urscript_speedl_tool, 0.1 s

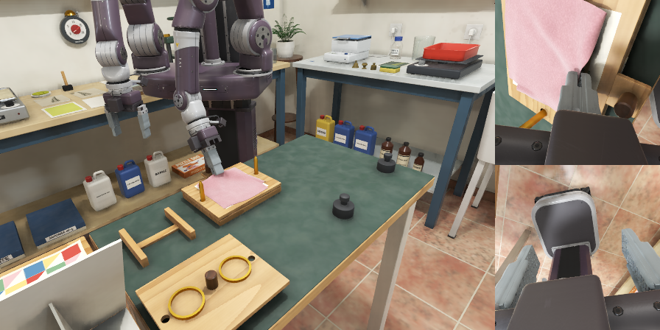R -368 330 851, 0 100 0, -96 0 29, 94. L -111 432 772, 34 85 -39, -57 52 64, 2. Base. Camera 490, -3 48 88, 100 5 0

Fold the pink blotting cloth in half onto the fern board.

speedl(in_tool([0.000, 0.000, 0.000, 0.00, 0.00, 0.00]), a=5) # right
rq_move(0) # right
speedl(in_tool([0.000, 0.015, 0.014, 0.04, -0.02, 0.01]), a=5) # left
rq_move(246) # left
set_base([0.000, 0.000, 0.00])
